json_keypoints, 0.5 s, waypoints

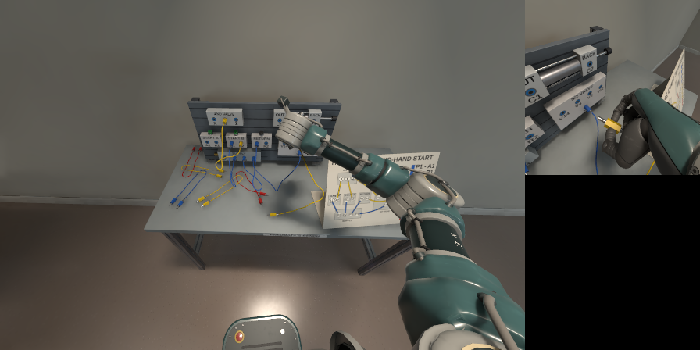R 635 -183 1033, 47 16 -87, 29 -96 -2, 3, tips 18 33 106, 19 58 107, 7 45 63, -10 43 56, -22 42 51. Base. Head -5 48. Camera 133 -10 1451, 67 -6 -74, -9 -100 0
{"arm": {"points": [579.4, -202.8, 1137.5, 632.0, -172.2, 1033.5, 638.7, -194.1, 1032.9], "thumb": [18.4, 33.4, 106.3], "index": [19.1, 57.6, 107.3], "middle": [6.7, 45.0, 62.6], "ring": [-10.0, 42.6, 55.9], "little": [-21.8, 41.6, 50.9]}, "base": [0.0, 0.0, 0.000], "head": [-0.086, 0.836]}

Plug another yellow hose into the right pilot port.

{"arm": {"points": [653.3, -258.5, 1071.1, 709.6, -242.2, 965.9, 709.3, -262.1, 964.5], "thumb": [19.4, 43.9, 101.9], "index": [20.0, 48.1, 101.8], "middle": [6.7, 44.8, 63.1], "ring": [-10.5, 41.2, 56.4], "little": [-21.1, 40.8, 51.6]}, "base": [-0.2, 0.7, 0.000], "head": [-0.088, 0.836]}
